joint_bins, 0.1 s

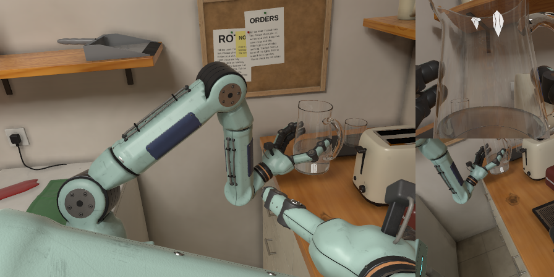R joints 3 7 -2 110 30 81 -24, 515 -90 339, 13 92 -37, 91 -26 -33, 152, tips 0 -92 177, 15 90 178, -15 90 178. L joints -1 50 -36 123 131 140 -135, 670 494 181, 84 36 41, 39 -92 0, 100, tips 0 66 176, 15 -56 178, -15 -58 178. Torso joints 505. Camera 356 -439 642, -1 90 -43, 100 -3 -8

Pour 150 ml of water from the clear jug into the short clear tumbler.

128 128 128 128 128 128 128 255 128 128 128 128 128 128 128 128 128 135 127 125 119 115 120 141 142 128 128 128 128 128 128 128 128 128 128
